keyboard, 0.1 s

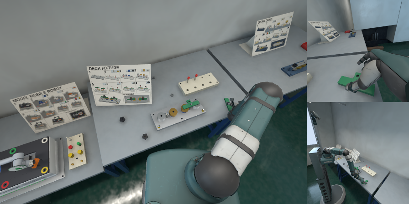R 585 897 555, -4 66 75, 100 -1 6, 49, tips 15 3 125, 15 91 126, 7 43 74. Base. Head 2 58. Camera 947, 0 85 53, 100 0 0

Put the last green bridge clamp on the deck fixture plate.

> f3 x1
